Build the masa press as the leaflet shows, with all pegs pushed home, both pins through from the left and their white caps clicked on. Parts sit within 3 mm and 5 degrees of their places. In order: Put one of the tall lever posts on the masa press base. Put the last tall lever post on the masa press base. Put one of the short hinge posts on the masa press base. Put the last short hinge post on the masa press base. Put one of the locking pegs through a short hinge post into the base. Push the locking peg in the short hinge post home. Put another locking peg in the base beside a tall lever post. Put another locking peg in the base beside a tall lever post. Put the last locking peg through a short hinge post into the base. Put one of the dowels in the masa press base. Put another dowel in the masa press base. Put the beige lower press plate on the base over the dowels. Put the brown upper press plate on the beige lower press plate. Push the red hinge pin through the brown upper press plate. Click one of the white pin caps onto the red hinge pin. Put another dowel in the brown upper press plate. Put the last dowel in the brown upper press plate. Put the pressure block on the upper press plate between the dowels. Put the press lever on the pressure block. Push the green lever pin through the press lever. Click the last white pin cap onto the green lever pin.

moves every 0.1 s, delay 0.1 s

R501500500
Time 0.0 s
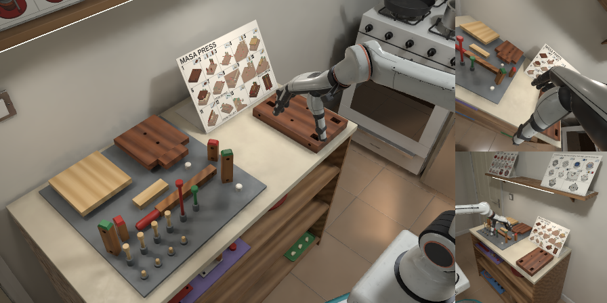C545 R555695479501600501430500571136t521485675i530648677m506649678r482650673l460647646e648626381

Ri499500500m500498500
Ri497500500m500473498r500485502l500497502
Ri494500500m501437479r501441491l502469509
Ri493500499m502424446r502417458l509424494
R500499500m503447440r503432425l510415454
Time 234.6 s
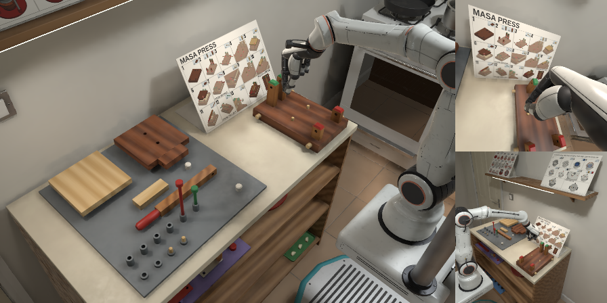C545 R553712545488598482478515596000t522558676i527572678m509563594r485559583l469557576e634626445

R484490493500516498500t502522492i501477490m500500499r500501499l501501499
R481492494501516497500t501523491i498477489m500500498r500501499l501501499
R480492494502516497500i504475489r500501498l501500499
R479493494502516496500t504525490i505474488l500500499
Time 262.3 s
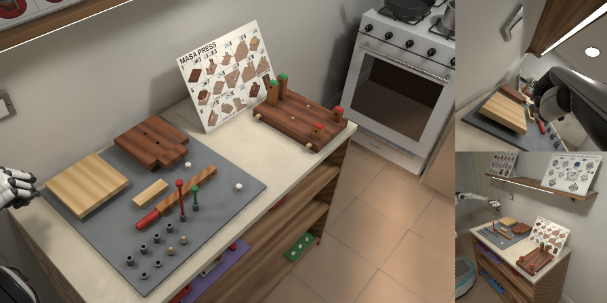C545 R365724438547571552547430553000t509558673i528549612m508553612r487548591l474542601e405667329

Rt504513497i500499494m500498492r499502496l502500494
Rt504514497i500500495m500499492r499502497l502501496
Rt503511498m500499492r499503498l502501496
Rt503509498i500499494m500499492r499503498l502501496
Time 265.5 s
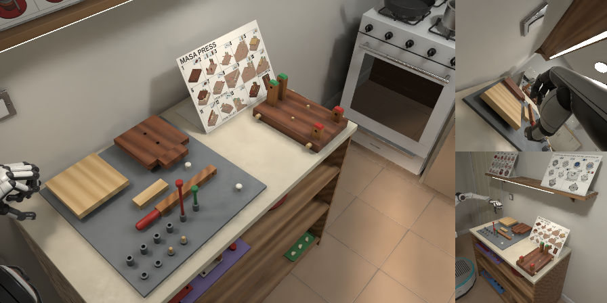C545 R366727437559573535534439572054t500506674i530584651m506578644r484568630l471553577e404670331

R501502498485496491500t500502500i500502503m500508506r500507507
R501503498485496491500t501502500i500502503m500509506r500507506
R502502498485496492500t500501500i500502503m500509506r500508506
R502502499485495492500i500502503m500509505r500508506
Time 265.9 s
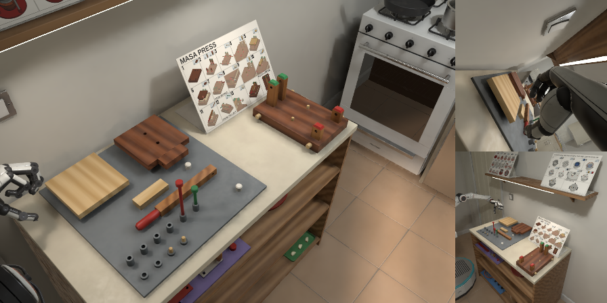C545 R367729436568571521522454586058t501509674i530588655m507589652r484577639l471553577e403673333

R502501498485495492500i500502503m500510505r500508506
R502501498485495492500i500502503m500509505r499509505
R502501498485494492500i500502503m500506504r499509505
R502500499485494492500i499502503m500504504r499509505
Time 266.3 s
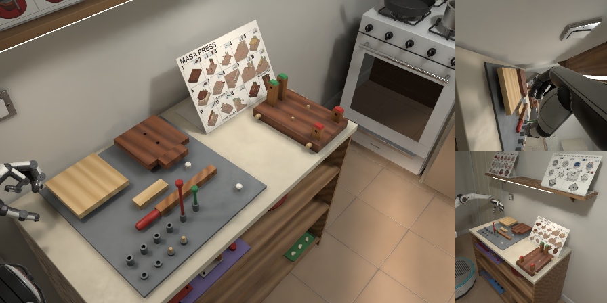C545 R368729434576565510510473596065t500509674i530590659m506601659r483588647l471553577e403676334

R502501498485494492500i499502503m500503503r500507504
R502501498485493493500i500503503m500503503r500505504
R502501498485493493500i500503503m500503503r500503503
R502500499486493493500i500503503m500502503r500503503
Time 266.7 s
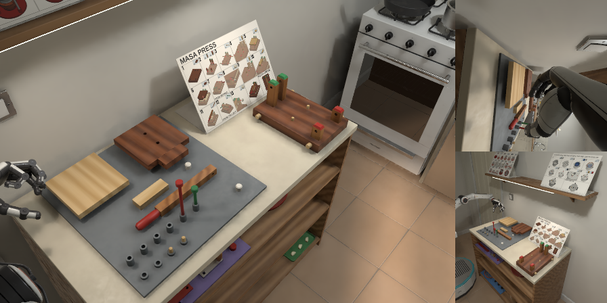C545 R369729433583556504498496600069t500509674i530594663m506605664r483597653l471553577e402679336

R502501499486493493500i500503503m500502503r500503503
R503500499485492493500i500503503m500503503r500503503
R503500499486491493500i500503503m500503503r500502503
R503500499486491494500i500504503m500503503r500503503
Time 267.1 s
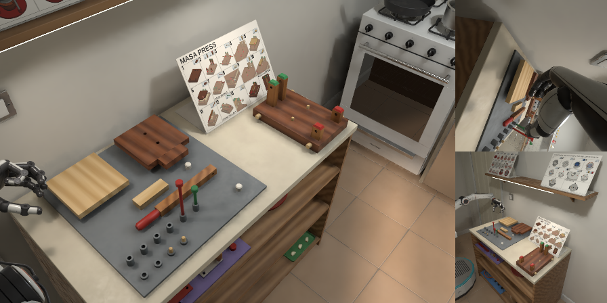C545 R370729433588547502487519597073t500509674i530598667m506608668r483601657l471553577e402682337

R503500499486491494500i500504502m500503503r500503503
R504501499486491494500i500504502m500503503r500503503
R504501499486491494500i500504502m500503503r500503503
R504500500486491494500i500503502m499504503r500503503
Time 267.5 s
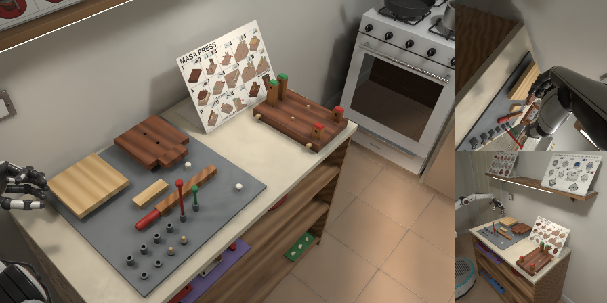C545 R371729433592538506477541588078t500509674i530603670m506613672r483605661l471553577e403683339

R504500500486490494500i500503502m499504503r500503503
R504501500486489494500i500503502m500504502r500503502
R504501500487489495500i500503502m500504502r500504502
R504502501487489495500i500504502m500504502r500504502
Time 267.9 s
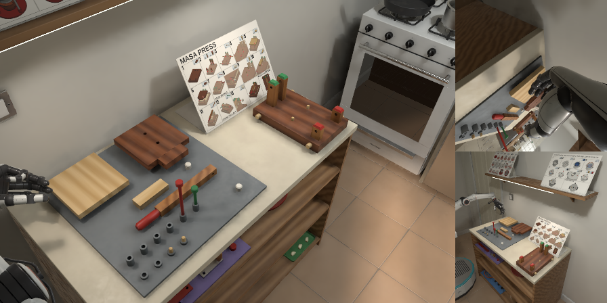C545 R372730434594531514469561573083t500509674i530608673m506618675r483609664l471553577e403682339

R504501501487489495500i500504502m500503502r500503502
R504503501487489495500i500504502r500503502
R504503501487488495500i500504502m500501501r500503502
R504503502487488496500i500504501r500503502
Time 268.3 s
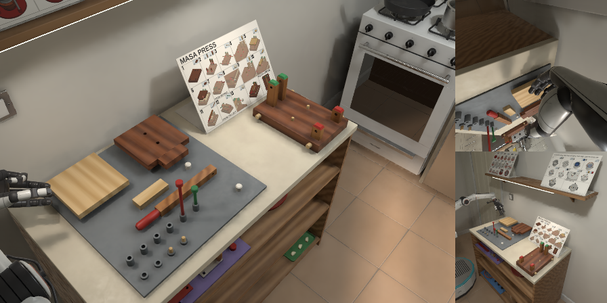C545 R373731435593527524464577553087t500509674i530613676m506622678r483614667l471553577e405681340

R503502502488488496500i500505501r500503502
R503502501488487496500i500505501r500503502
R503503502488487496500i500504501r500503502
R504504502489487497500i500503501r500504502
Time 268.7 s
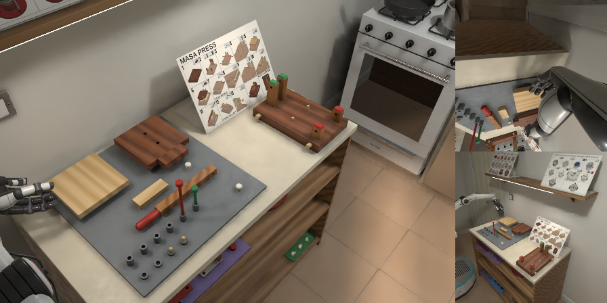C545 R374732437589526537462587530091t500509674i530619677m506622678r482618670l471553577e406679340

R504506503489486497500r500504502
R503505502489486497500i500501500r500504501
R502505502489486497500r500503501
R502505502489486497500
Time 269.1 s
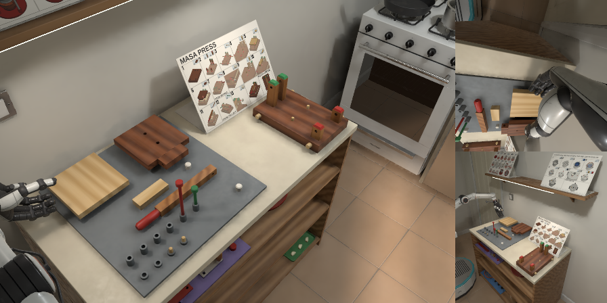C545 R375735439581528551463593507092t500509674i530622678m506622678r482623672l471553577e409674340

R502504503490486497500
R501506503491485497500
R501506503491485498500
R501505502491487498500
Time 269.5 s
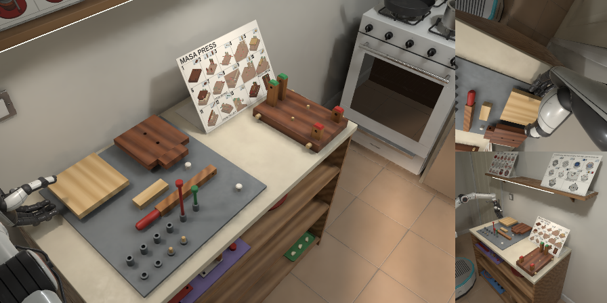C545 R374738441570533564470594485092t500509674i530622678m506622678r482625673l471553577e411671340

R501503502493490499500
R501503501495493499500
R501501501498495499500
R501500500499498500500
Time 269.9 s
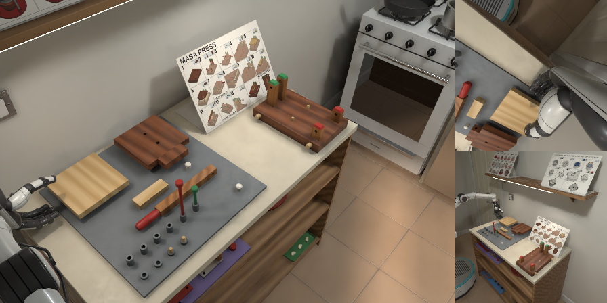C545 R373740442561537570475593472092t500509674i530622678m506622678r482624673l471553577e412670340

hold
hold
Rt502507500
Rt506528500
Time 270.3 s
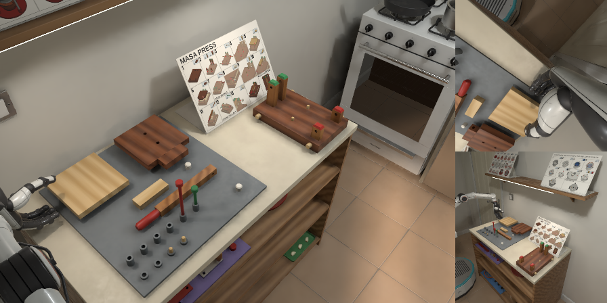C545 R373740443560538570475593472092t500509674i530622678m506622678r482624673l471553577e412670340

Rt502519502
Rt505528498
Rt506530494
Rt507530493
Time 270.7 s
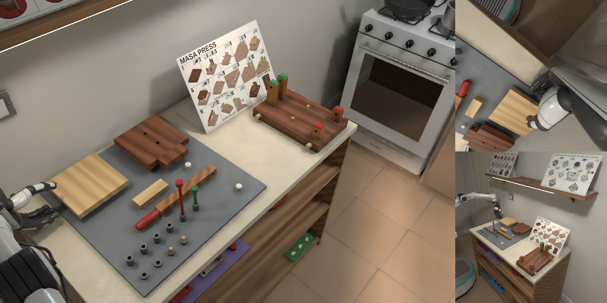C545 R373740443561538570475593472061t506539674i530622678m506622678r482624673l471553577e412670340

Rt508527491
Rt507524490
Rt507522491
Rt506518492
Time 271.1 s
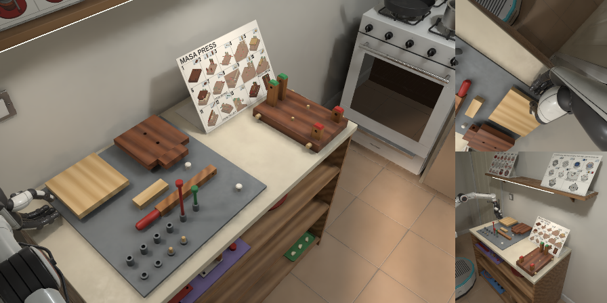C545 R373740443561538570475593472025t516576663i530622678m506622678r482624673l471553577e412670340

Rt505516493
Rt505515492
Rt506518486
Rt509521478
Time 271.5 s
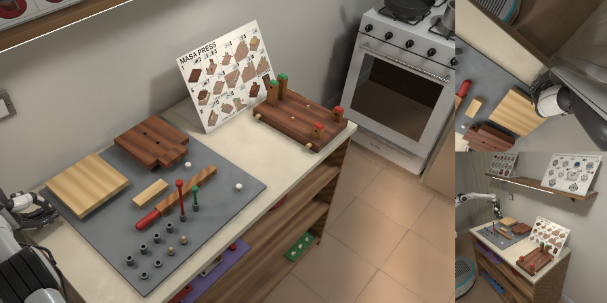C545 R373740443561538570475593472004t522597653i530622678m506622678r482624673l471553577e412670340

Rt509519478
Rt506512484
Rt503507487l499500500
Rt491505494l500501500
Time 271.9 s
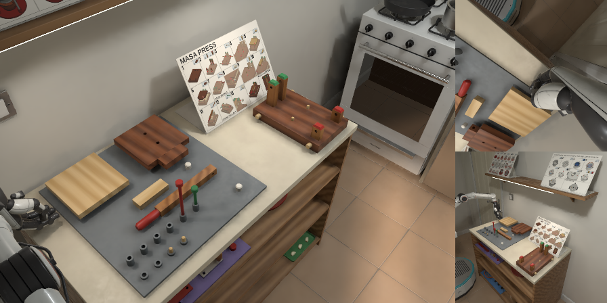C545 R373740443561538570475593472000t533614635i530625677m506622678r482624673l471554577e412670340

Rt487504497l501501500
Rt488503498
Rt493500500l502500500
Rt496497503l502500500
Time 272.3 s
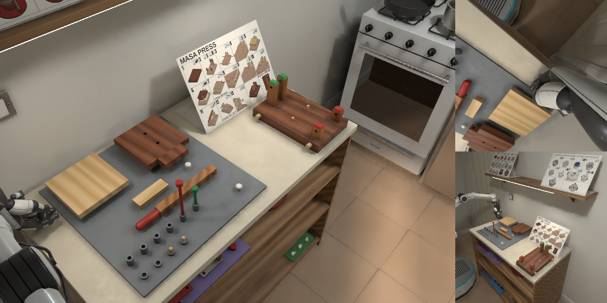C545 R373740443561538570475593472000t520615634i530624678m506622678r482624673l472555577e412670340

Rt496496505l501501500
Rt495495505l501501500
Rt496495505l501501500
Rt496495505i500508500m500512500r500510500
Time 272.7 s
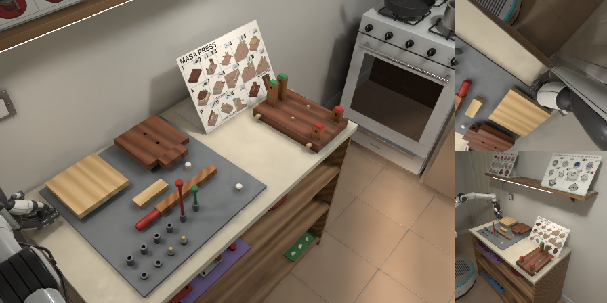C545 R373740443561538570475593472000t515610639i530622678m506622678r482624673l474556577e412670340

Rt498494506i500507500m500513500r500512499l501501500
Rt498493506i500506500m500513500r500511499l501501500
Rt498493506i500504500m500508499r500507500l501501500
Rt497494505l501500500
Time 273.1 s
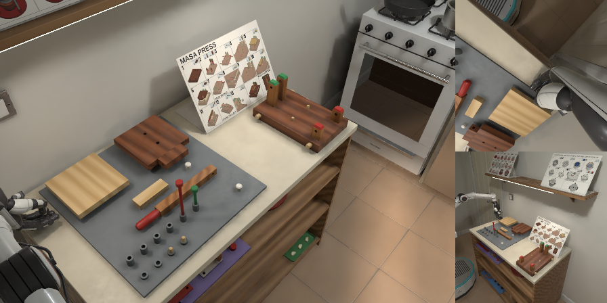C545 R373740443561538570475593472009t512602646i530630678m506637678r482637672l475557577e412670340

Rt496494505i500503500r500504501
Rt496493505i500503500m500501500r500503500l500499500
Rt497493505r500502500l499499500
Rt496493504i500503500
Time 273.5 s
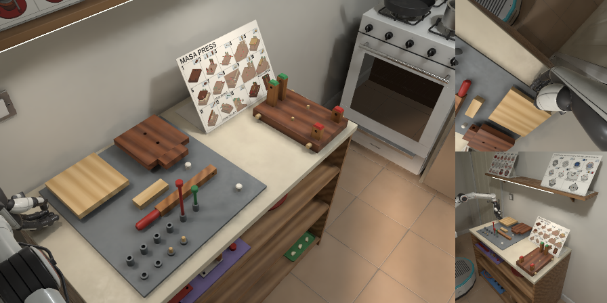C545 R373740443561538570475593472021t507594653i530634678m506640677r482642673l476556577e412670340

Rt496493504i500503500l498499500
Rt497492504
Rt501495504i500503500l498499500
Rt507501501i500503500l498499500
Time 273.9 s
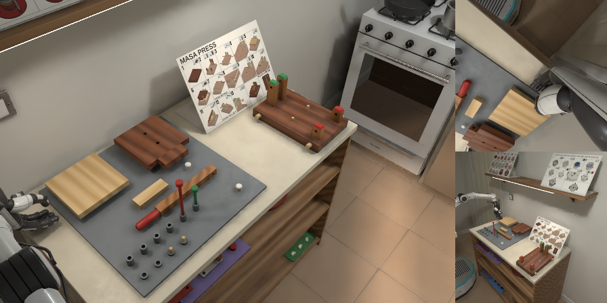C545 R373740443561538570475593472032t503585658i530637678m506640678r482643673l473555577e412670340

Rt509501502i500494500m500489500r500492501l498499500
Rt509500503i500495500m500487500r500491501l498499500
Rt508498503i500495500r500492500l499500500
Rt505499502i500494500r500495499
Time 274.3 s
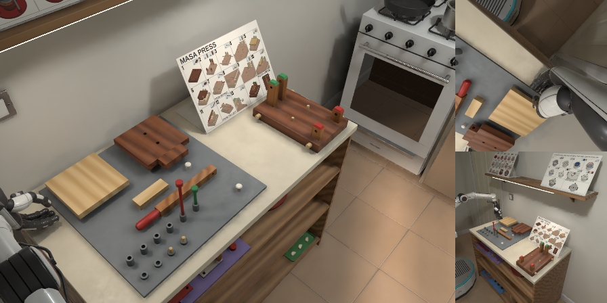C545 R373740443561538570475593472025t513585662i530634678m506629678r482635673l471553577e412670340

Rr500496499
hold
hold
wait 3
R503500502499500502500
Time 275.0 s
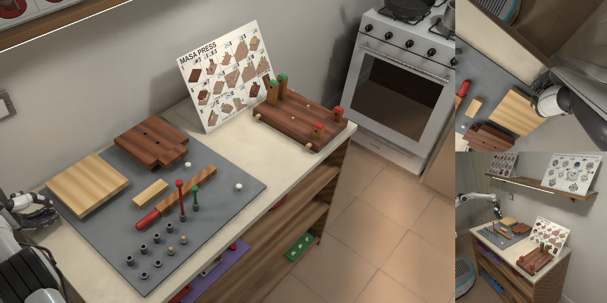C545 R373740443561538570475593472022t517584663i530628678m506628678r482630672l471554577e412670340

R506501505497500503500
R510503509494500505500
R512506512492500507500
R513505513492501508500
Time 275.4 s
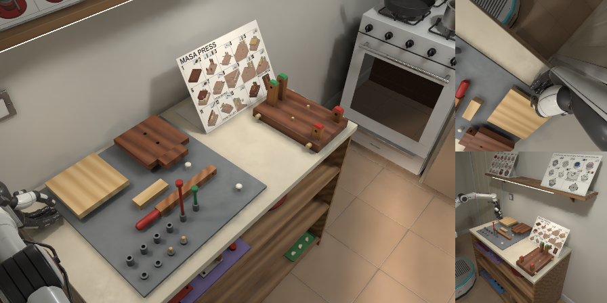C545 R376742445558545567470589466022t517584663i530628678m506627678r482630672l471554577e415671344

R513505513493501507500
R511504510494500506500
R508504506496500504500
R505501503498500502500
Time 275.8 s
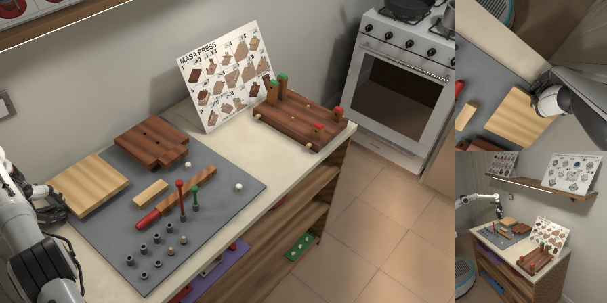C545 R380745450554557562462582457022t517584663i530628678m506627678r482630672l471554577e419673348

R502500500
hold
hold
hold
hold
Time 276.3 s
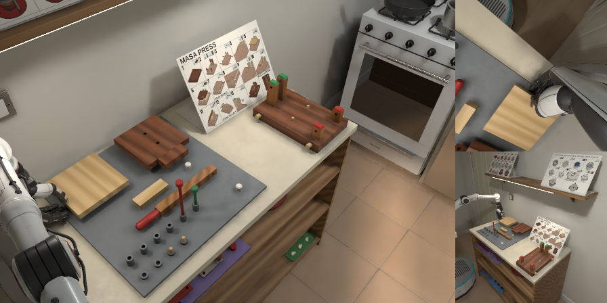C545 R381745450553558561461581456022t517584663i530628678m506627678r482630672l471554577e419673349

R500499499
hold
hold
hold
Rt496485508
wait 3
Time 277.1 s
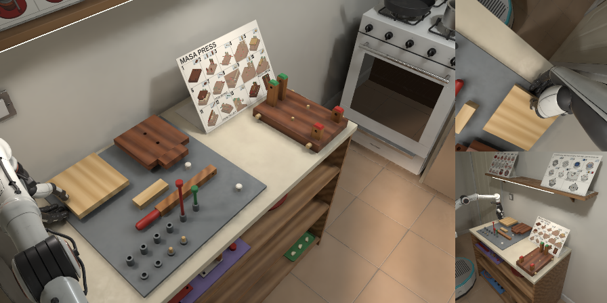C545 R381745450553558561461581456035t514571670i530628678m506627678r482630672l471554577e419673349

hold
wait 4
R503500500
R505501502
R506501505
